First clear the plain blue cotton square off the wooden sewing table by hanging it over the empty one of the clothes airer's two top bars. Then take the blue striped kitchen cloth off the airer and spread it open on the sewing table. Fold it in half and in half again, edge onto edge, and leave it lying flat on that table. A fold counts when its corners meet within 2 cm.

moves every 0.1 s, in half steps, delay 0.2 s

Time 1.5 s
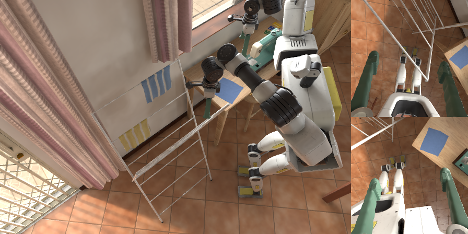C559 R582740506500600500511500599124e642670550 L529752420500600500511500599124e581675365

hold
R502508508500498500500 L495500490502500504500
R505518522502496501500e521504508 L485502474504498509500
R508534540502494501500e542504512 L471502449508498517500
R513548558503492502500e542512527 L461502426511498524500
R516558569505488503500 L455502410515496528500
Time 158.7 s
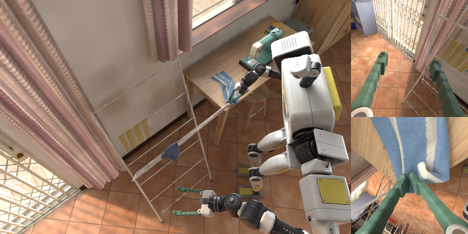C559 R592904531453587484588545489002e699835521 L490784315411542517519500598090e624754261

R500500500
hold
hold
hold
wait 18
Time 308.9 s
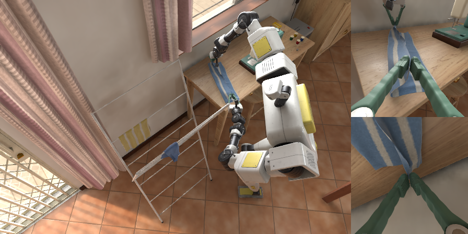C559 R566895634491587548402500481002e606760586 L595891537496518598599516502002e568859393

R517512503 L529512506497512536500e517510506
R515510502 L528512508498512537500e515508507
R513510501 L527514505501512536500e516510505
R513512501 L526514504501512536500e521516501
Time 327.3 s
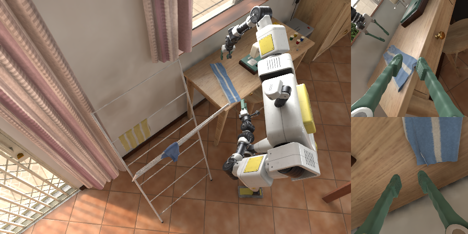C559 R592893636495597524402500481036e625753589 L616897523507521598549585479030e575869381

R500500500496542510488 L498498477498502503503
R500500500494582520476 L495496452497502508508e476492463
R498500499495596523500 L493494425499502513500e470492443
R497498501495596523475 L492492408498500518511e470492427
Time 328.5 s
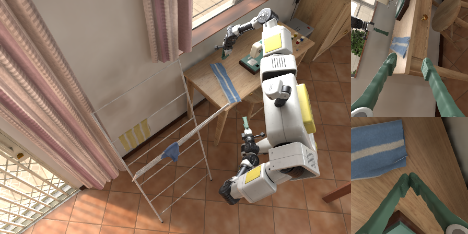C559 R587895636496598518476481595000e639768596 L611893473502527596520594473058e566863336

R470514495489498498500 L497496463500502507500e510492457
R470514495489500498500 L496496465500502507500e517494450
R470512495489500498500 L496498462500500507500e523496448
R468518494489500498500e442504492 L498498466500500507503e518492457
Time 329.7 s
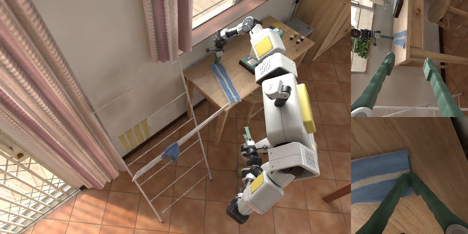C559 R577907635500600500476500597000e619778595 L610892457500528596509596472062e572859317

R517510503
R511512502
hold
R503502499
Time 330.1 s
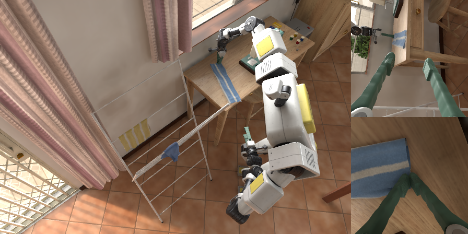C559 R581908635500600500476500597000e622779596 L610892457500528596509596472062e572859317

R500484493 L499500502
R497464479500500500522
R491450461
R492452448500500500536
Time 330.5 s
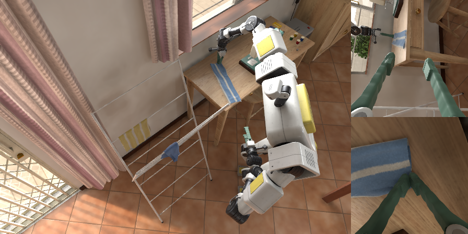C559 R581906634500600500476500597000e623778596 L610892457500528596509596472062e572859317

R493464451
R497476463e508474495
R500488481e498484496
hold
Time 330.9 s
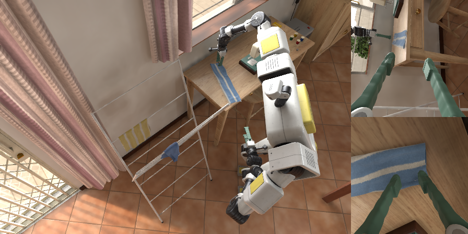C559 R579897624499600500476500597036e630770595 L610892457500528596509596472062e572859317

hold
hold
R499492502e508504503 L500492500e533504478
R497476501e519502507 L497478501e577506452
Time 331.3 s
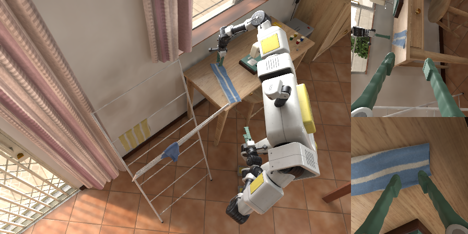C559 R579896623500600500476500597036e630770595 L610892457500528596509596472062e572859317

R498460499e522492507 L498462499e601498448
R500452500e520482506 L499454497e599488458
R500456500e514476504 L501456498e594484471
R502468501e504474500 L500466500e586482483
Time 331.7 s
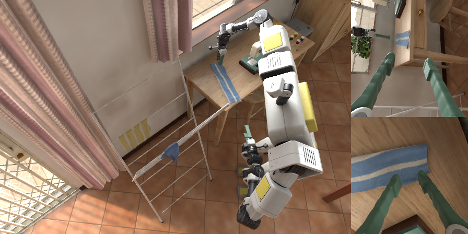C559 R579888623499600500476500597036e635768597 L609884457500528596509596472062e591859308

R503486499e502486501 L501484498e577496490
R503500499501500498500 Le553506495
hold
hold
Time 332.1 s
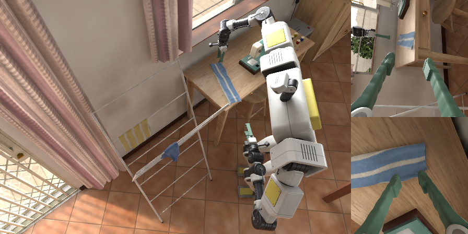C559 R580884623500600500476500597036e635765597 L610880456500528596509596472062e606858305

hold
R506502480
R512506458
R517510435e531506503
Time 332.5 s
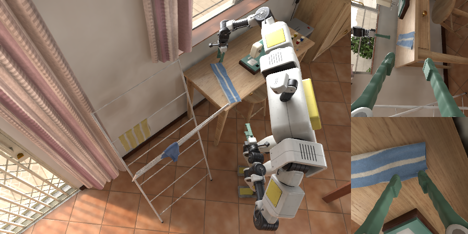C559 R580884621500600500476500597036e636765597 L609880457500528596509596472062e607858305

R519514420e528494501
R524516409e526490500 L500500500
R527516401e517490499
R529516398e516500501
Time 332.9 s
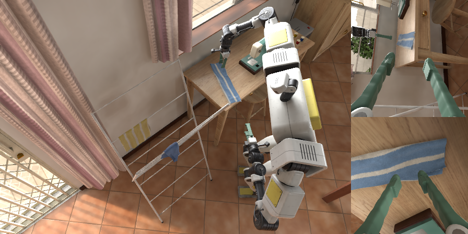C559 R584887605500600501476499597036e643765597 L610880457500528596509596472062e607858305

R527516397e515512502
R527518397
R527520397
R529518398
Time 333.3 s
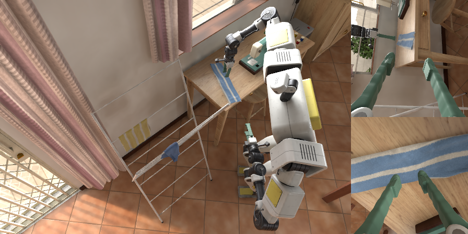C559 R590891582500600501476499597036e645767598 L610880457500528596509596472062e607858305

R527518397
R529518398
R528518402498500499500e519644488
R522516419
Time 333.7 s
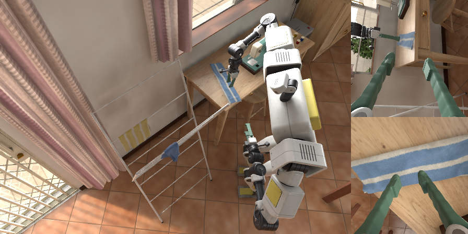C559 R596895560500600500476500597036e649786598 L610880457500528596509596472062e607858305

R514512440e486580484
R512512451e475540491
R510512454e467522496
R511512453e462516497
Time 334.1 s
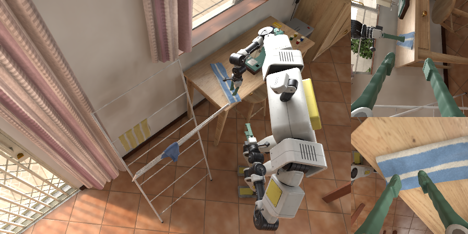C559 R600898546500600500476500597036e648803596 L610880457500528596509596472062e607858305

R513512454e458516495
R512510462e465512495
R507506481e482504498
hold
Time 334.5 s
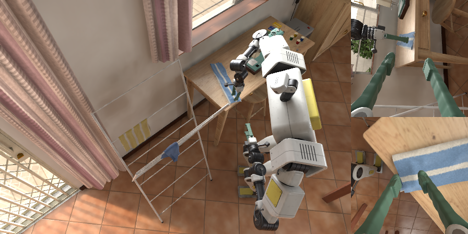C559 R602901536500600500476500597036e638808594 L610880457500528596509596472062e607858305

R500500500
hold
hold
R501514503503500502500
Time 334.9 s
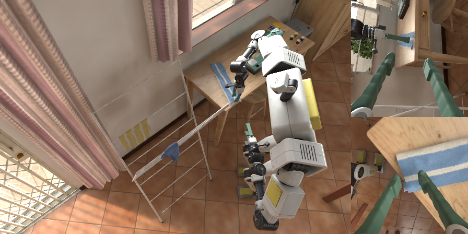C559 R602901535500600500476500597036e638808594 L610880457500528596509596472062e607858305

R501528506508500503500e487516494
R502528504508500503500e484514495
R501520503e492506495
R502518501e496502495
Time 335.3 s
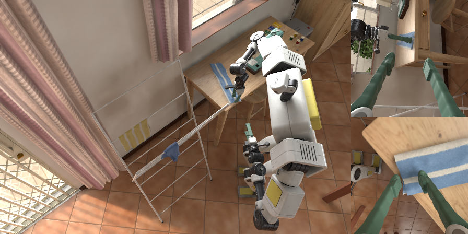C559 R603905536499600504476496597036e637810593 L610880457500528596509596472062e607858305

R500516500e497500498
R500510500500500500500
hold
hold
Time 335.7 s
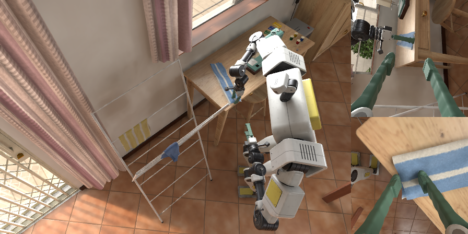C559 R603908536499600505476495597036e635811593 L610880457500528596509596472062e607858305

R500508500500500500490
R500512500500500500490e497500498
R499512502502500501490
R499512502502500501490
R497510508503500499490
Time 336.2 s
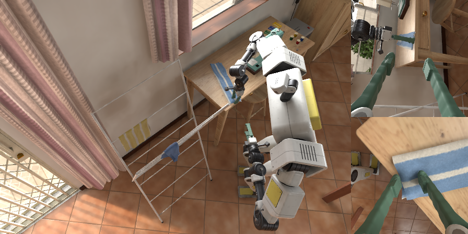C559 R603908536499600504476496597034e635810593 L610879456500528596509596473062e607858305

R499510509503500499490
R500510504500500500491
R500508500500500500493
hold
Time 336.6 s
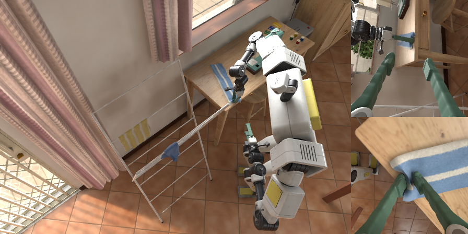C559 R603908536499600506476494597013e635810593 L610880457500528596509596472062e607858305

R500506496497500501495
hold
hold
R501506498
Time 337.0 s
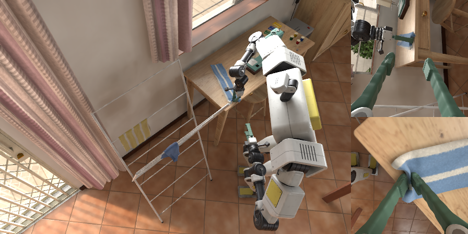C559 R603909536498600506476494597004e635810593 L610880457500528596509596472062e607858305

hold
R501504498
R501488503495500497500
R497470512490500496500
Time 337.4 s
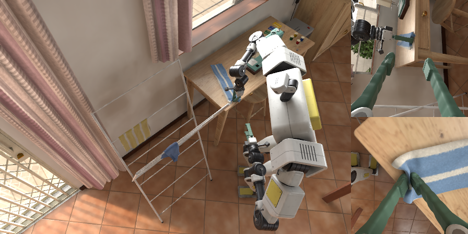C559 R603909536498600505476495597003e635810593 L610880457500528596509596472062e607858305

R492456528489500498500
R486448541491500499500
R481444552494500499500
R479442560494500499500
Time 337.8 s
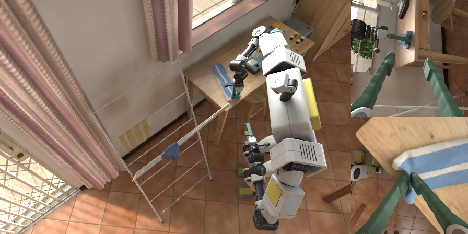C559 R601900542500600499476501597003e641797597 L610879457500528596509596473062e607858305

R480440563
R480440563496500500500
R480440563496500500500
R478442564497500498500
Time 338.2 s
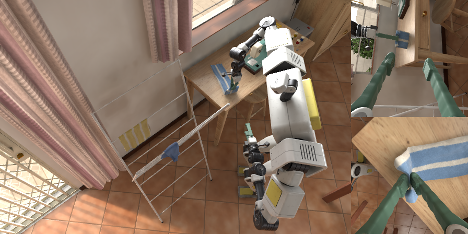C559 R597887555501600496476504597003e649781598 L610880457500528596509596472062e607858305

R478448569497500498500
R476456572497500498500
R477470575496500500500
R474486578
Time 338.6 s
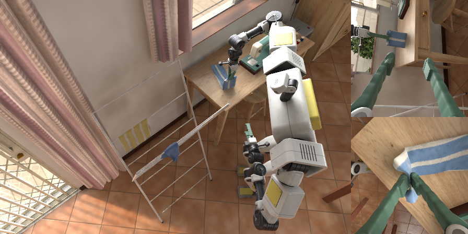C559 R592875570502600492476508597003e654773598 L610880457500528596509596473062e607858305

R475504577
R477520571
R478534564
R481542561
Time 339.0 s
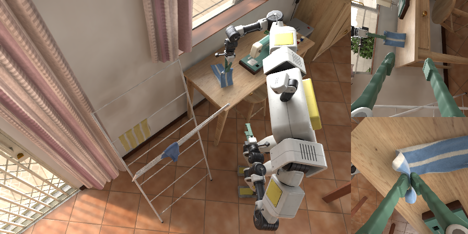C559 R587875586502599490476510597003e653774598 L610880457500528596509596472062e607858305

R483548558
R481550557504500500500
R482552555
R480552554
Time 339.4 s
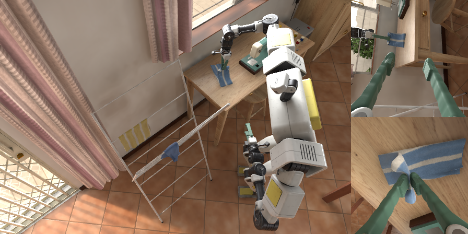C559 R583884598502599490476510597003e649780598 L610880457500528596509596472062e607858305

R482552555504500500500
R482548555
R486540545
R488532535e477518495
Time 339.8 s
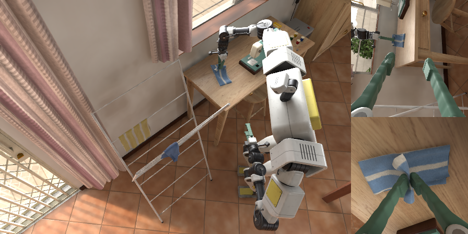C559 R579896611502600492476509597003e641792597 L610880457500528596509596472062e607858305

R493516519e488508497
Re498500499
hold
R500500500
